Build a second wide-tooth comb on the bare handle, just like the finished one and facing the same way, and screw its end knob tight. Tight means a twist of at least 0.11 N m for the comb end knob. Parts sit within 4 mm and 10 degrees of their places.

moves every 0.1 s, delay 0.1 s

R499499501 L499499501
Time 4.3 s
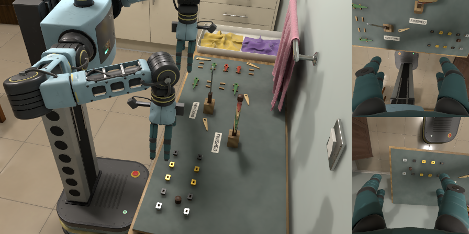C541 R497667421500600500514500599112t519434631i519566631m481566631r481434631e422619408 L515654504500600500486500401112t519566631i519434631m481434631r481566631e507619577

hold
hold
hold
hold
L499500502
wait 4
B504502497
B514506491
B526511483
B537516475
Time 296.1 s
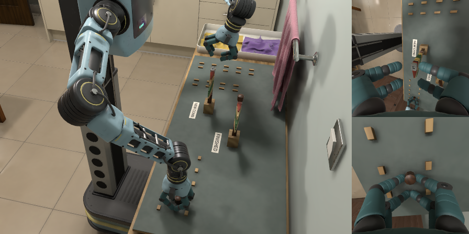C541 R507735415500600500594500467016t518484630i519516630m481506626r481494626e449629413 L546675540467594504592533480026t519521609i519479609m481479609r481521609e549632612

L506499535499501491500
L505501536500501491500
L504503536500501491500
R500498501 L504505537500501491500
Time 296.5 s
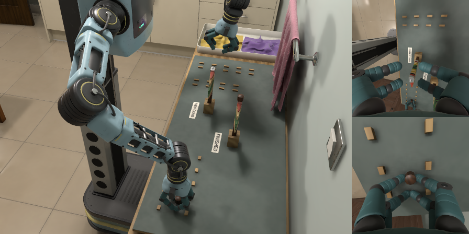C541 R507735415500600500594500467016t518484630i519516630m481506627r481494627e449629413 L549675552478597503595523479026t519521609i519479609m481479609r481521609e545630625

R499497501 L505506536499501491500
R499495500 L505506536499501492500
R499494500 L505507536499501491500
R500492500 L503506534499501492500
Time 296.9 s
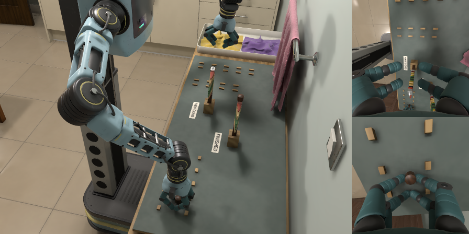C541 R507734415500600500594500467016t518484630i519516630m481506627r481494627e449629413 L551677564488599501597512477026t519521609i519479609m481479609r481521609e537627637

R500489501 L502506531499500492500
R500488501 L502504525500500494500
R499488501 L501503519500500495500
R499490501 L501502512
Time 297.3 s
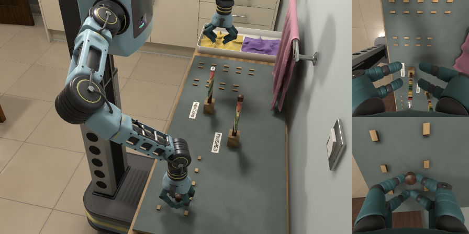C541 R507731415500600500594500467015t518484630i519516630m481506627r481494627e448628413 L553679575498600500597502477026t519521609i519479609m481479609r481521609e528624646

R499492501 L500501507
R499495500
hold
hold
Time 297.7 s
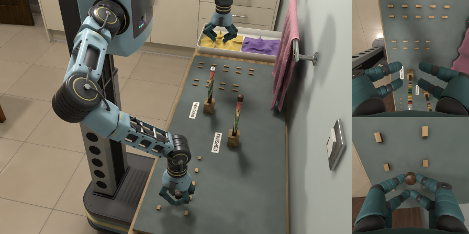C541 R507728415500600500594500467015t518484630i519516630m481506627r481494627e446626413 L553680578500600500597500477026t519521609i519479609m481479609r481521609e525623649

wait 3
R499499500
Rt500510497i500481492
hold
hold
R501496503500497500500
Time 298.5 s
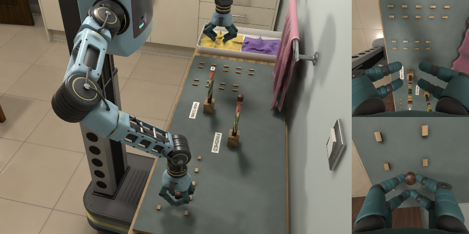C541 R507728415500600500594500467015t518484630i519516630m481506627r481494627e446626413 L553680578500600500597500477026t519521609i519479609m481479609r481521609e525623649

R502491506499494500500
R505484510499490500500
R507480513500486500500
R509477515500482500500
